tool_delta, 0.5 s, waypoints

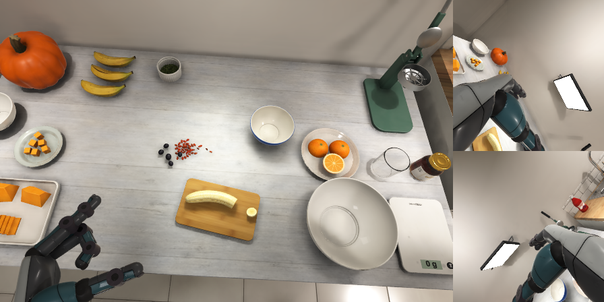R 384 295 124, -82 6 57, 57 3 82, 119, tips 21 -14 152, 30 130 154, 6 130 155. L -164 435 54, 76 6 64, 64 -16 -75, 83, tips 21 14 152, 22 -126 154, 8 -54 93. Camera 818, 4 91 42, 100 -4 0

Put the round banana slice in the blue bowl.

R554497498500500500500 L554509497500500500501t500500500i500496498m500500500
